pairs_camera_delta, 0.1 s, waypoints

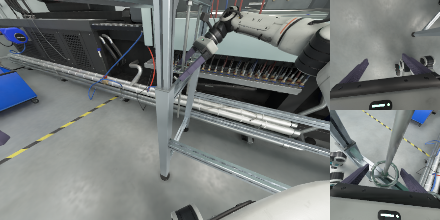R 69 -180 521, -67 60 43, -8 -64 76, 117. L -443 80 234, 0 76 65, 94 -22 25, 128. Camera 1001, 0 -76 -65

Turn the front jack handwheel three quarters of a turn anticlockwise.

R: position x=+1 y=-1 z=+3 rotation rx=+0.0 ry=+5.7 rz=+4.9 | L: position x=+0 y=+0 z=+0
